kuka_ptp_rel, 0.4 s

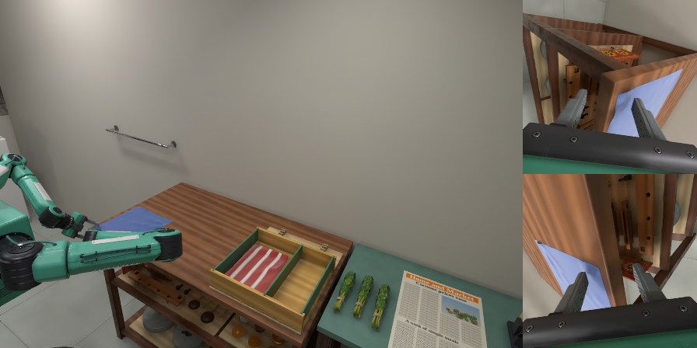R joints 84 37 -111 136 -157 81 19, 485 -95 -3, 69 14 -71, -72 1 -70, 65. L joints 96 43 -124 139 -159 72 23, 485 146 -2, 69 -14 -71, 72 0 70, 65. Torso joints 537. Base. Camera -193 -1162 912, 80 44 -41, 50 -86 5

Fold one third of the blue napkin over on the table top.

R: PTP_REL {A1 -1.26, A2 -0.25, A3 -0.66, A4 -0.89, A5 -1.63, A6 -0.42, A7 0.23}
L: PTP_REL {A1 -1.53, A2 -0.14, A3 -0.45, A4 -0.79, A5 -1.77, A6 -0.18, A7 0.34}
SET_torso({t1 1.5})
